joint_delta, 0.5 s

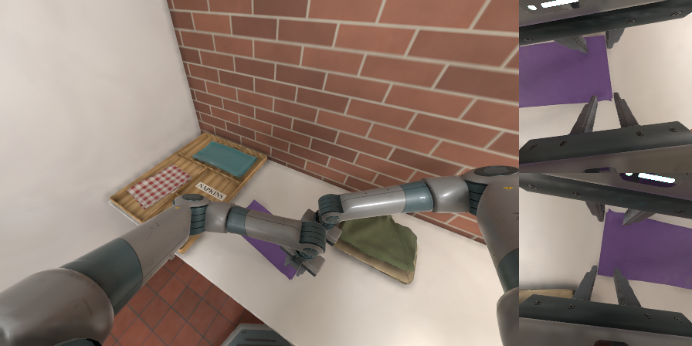R joints 76 40 -116 116 60 -61 -56, 472 -188 859, 4 6 -100, 62 78 7, 40. L joints 55 0 -97 102 53 -95 66, 378 -114 858, 4 6 -100, -62 -78 -7, 40. Torso joints 860. Base. Head 2 45. Camera 137 0 1587, 70 2 -71, 3 -100 0

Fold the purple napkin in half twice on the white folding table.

R458489492463465526500499 L477499470461471541488500 B500500500
